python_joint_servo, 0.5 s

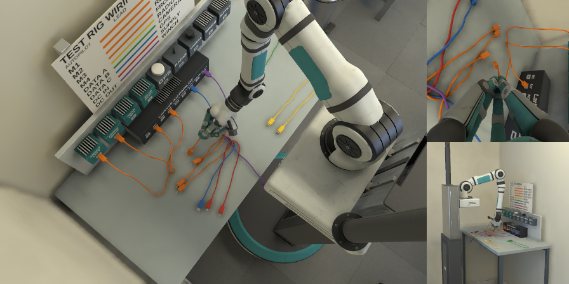R joints 11 63 123 -80 -50 78, 437 123 939, 21 73 -65, 97 -23 6, 2, tips 0 -9 150, 8 -2 151, 5 7 151, -6 8 152, -9 -4 151. Torso joints 918. Base. Camera 192 420 2126, 16 -24 -96, -79 -61 2
arm.servo_j([0.185, 1.102, 2.145, -1.388, -0.874, 1.358])
arm.gripper.move(0.002)
arm.move_thumb(0.000, -0.009, 0.150)
arm.move_index(0.008, -0.002, 0.151)
arm.move_middle(0.005, 0.007, 0.151)
arm.move_ring(-0.006, 0.008, 0.152)
arm.move_little(-0.009, -0.004, 0.151)
torso.move(0.918)
base.move(0.000, 0.000, 0.000)

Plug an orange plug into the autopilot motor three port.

arm.servo_j([0.252, 1.193, 2.080, -1.423, -0.866, 1.269])
arm.gripper.move(0.007)
arm.move_thumb(0.000, 0.007, 0.141)
arm.move_index(-0.013, 0.004, 0.140)
arm.move_middle(-0.008, -0.011, 0.140)
arm.move_ring(0.008, -0.010, 0.140)
arm.move_little(0.013, 0.004, 0.140)
